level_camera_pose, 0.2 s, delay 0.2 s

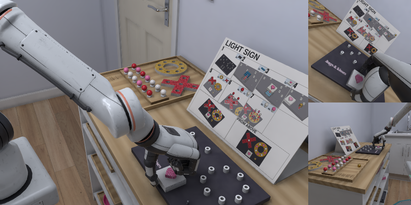R 45 594 563, 0 100 0, 89 0 47, 46, tips 22 20 177, 21 112 178, 9 62 105, -14 57 93, -30 55 84. Base. Camera 639, 0 54 84, 100 0 0
R511649391500600500589500547046t500500500i500500500m500500500r500500500l500500500 B500500500

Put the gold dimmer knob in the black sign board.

R512642392500600500589500546046m500500501r500500501l501501500
